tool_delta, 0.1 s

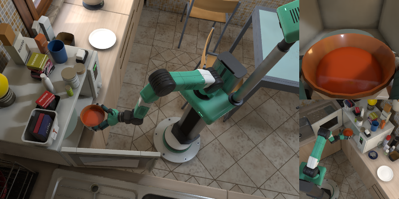R -193 1238 521, -95 29 6, 7 0 100, 126, tips 18 -72 145, 18 70 146, -18 65 148, -18 -64 148. Camera 1368, 9 88 46, 100 -10 0

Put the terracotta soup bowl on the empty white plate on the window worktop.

R491526453490500503485t500517505i500465506m500459502r500542501
